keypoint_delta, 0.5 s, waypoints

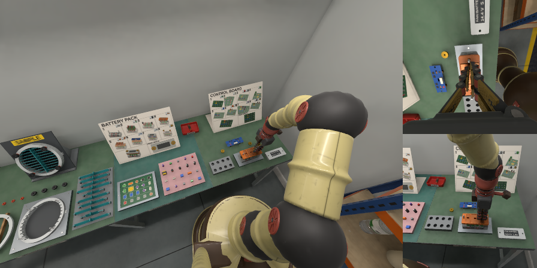R 352 833 442, 0 100 0, 29 0 -96, 1. Base. Camera 938, 0 83 56, 100 0 0

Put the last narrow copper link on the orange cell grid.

R500505501501499495498499504 B500500500
